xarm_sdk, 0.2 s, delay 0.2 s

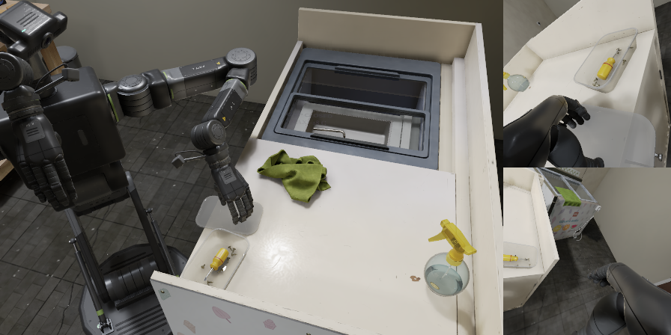R 368 2 323, 0 0 -100, 100 0 0, 96, tips 15 -12 123, 21 106 124, 4 106 125, -13 107 122, -28 104 102. L 369 341 17, 2 0 -100, -100 -9 -2, 62, tips 14 -7 124, 21 -84 125, 4 -84 125, -13 -85 122, -28 -87 109. Camera 1079 104 919, -65 28 -70, 45 89 -5
right.set_servo_cartesian([367.9, 2.5, 323.1, -180.0, 0.1, 90.1])
right.set_gripper_position(850)
right.move_thumb(14.9, -12.0, 123.1)
right.move_index(21.1, 105.6, 124.2)
right.move_middle(3.9, 106.3, 125.3)
right.move_ring(-12.6, 106.7, 121.6)
right.move_little(-28.2, 104.3, 102.2)
left.set_servo_cartesian([369.4, 341.2, 17.1, -179.0, -0.1, -84.7])
left.set_gripper_position(552)
left.move_thumb(14.0, -6.8, 124.1)
left.move_index(21.0, -84.2, 125.1)
left.move_middle(4.3, -84.2, 125.2)
left.move_ring(-12.8, -84.7, 121.6)
left.move_little(-27.8, -86.6, 109.4)

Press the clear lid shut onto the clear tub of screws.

right.set_servo_cartesian([368.3, 2.7, 323.0, -180.0, 0.1, 90.1])
left.set_servo_cartesian([358.5, 331.4, 14.0, -179.2, -0.3, -84.7])
left.set_gripper_position(562)
left.move_thumb(16.6, -6.0, 125.2)
left.move_index(20.9, -84.2, 125.1)
left.move_middle(4.4, -84.3, 125.2)
left.move_ring(-12.8, -85.2, 121.6)
left.move_little(-27.7, -86.6, 109.4)
